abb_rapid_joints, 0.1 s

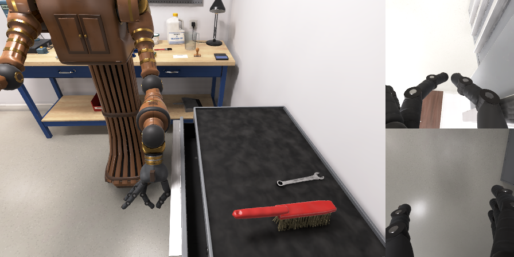R joints 53 0 62 0 -115 -90, 700 -238 245, 0 0 -100, 0 100 0, 126, tips 0 -75 145, 23 74 147, 0 74 147, -23 74 147. L joints 35 10 59 12 -63 -96, 762 332 77, 52 -1 -85, 0 100 -1, 3, tips 0 11 145, 23 -102 129, 0 -10 147, -23 -98 133. Torso joints 837. Camera 1132 425 708, -77 6 -63, 6 100 2
T_ROB_R: MoveAbsJ [53.4,0.1,61.6,0.0,-115.1,-90.0], vmax, fine, tool0;
T_ROB_R: g_MoveTo 126.1;
T_ROB_R: Set_thumb [0.0,-75.3,145.1];
T_ROB_R: Set_index [23.0,73.6,146.7];
T_ROB_R: Set_middle [0.0,73.6,146.7];
T_ROB_R: Set_ring [-23.0,73.6,146.7];
T_ROB_L: MoveAbsJ [35.3,10.1,58.9,12.1,-63.4,-95.7], vmax, fine, tool0;
T_ROB_L: g_MoveTo 3.5;
T_ROB_L: Set_thumb [0.0,11.2,144.8];
T_ROB_L: Set_index [23.0,-102.3,129.3];
T_ROB_L: Set_middle [0.0,-10.0,146.6];
T_ROB_L: Set_ring [-23.0,-97.9,133.3];
Set_torso [836.8];

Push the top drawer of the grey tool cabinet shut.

T_ROB_R: MoveAbsJ [53.4,0.0,61.9,0.0,-115.2,-90.0], vmax, fine, tool0;
T_ROB_L: MoveAbsJ [35.4,13.0,57.9,12.4,-62.1,-96.9], vmax, fine, tool0;
T_ROB_L: g_MoveTo 7.4;
T_ROB_L: Set_thumb [0.0,14.8,145.5];
T_ROB_L: Set_index [23.0,-102.6,129.0];
T_ROB_L: Set_middle [0.0,-10.3,146.8];
T_ROB_L: Set_ring [-23.0,-102.5,128.6];
